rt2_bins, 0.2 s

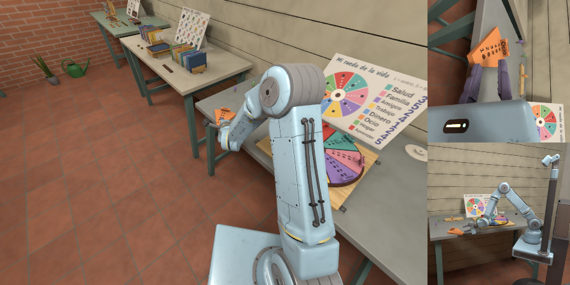R 613 257 916, 90 31 -32, 35 -6 93, 28. Base. Camera 17 197 1448, 64 11 -76, 16 -99 0

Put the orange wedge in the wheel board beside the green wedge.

0 119 129 114 121 96 121 155 128 128 128
